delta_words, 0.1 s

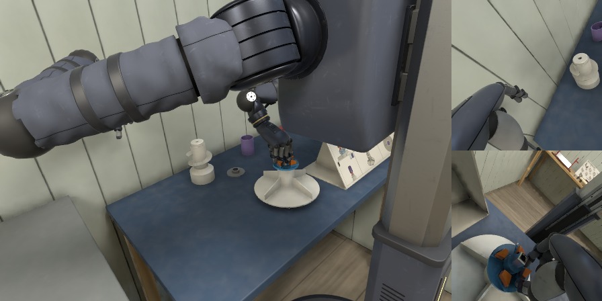R 129 456 808, 0 100 0, 73 0 -68, 10, tips 15 29 124, 16 65 125, 7 44 67, -10 42 59, -22 41 54. L -332 275 777, 0 100 0, 10 0 -100, 96, tips 15 10 124, 24 -104 125, 7 -104 125, -10 -40 65, -21 -39 59. Base. Camera 587, -5 44 90, 99 11 0

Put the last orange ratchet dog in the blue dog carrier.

R right 0 open 8t500495500i499504500m500500505r500500503l500500503 L right 35 down 21 away 23 cw 2 close 2t500494501i500503501m500505500r500500499l500500499 B500500500
